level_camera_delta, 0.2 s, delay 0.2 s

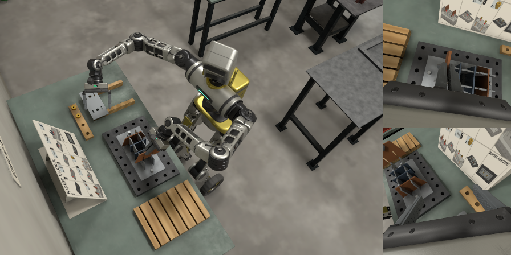R -297 1499 972, 9 64 -76, -99 0 -12, 108. L -35 1505 737, -53 78 -33, -52 0 85, 5. Base. Camera 1658, 10 86 51, 99 -12 0

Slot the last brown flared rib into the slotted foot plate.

R500500500 L500506501500500500495 B500500500
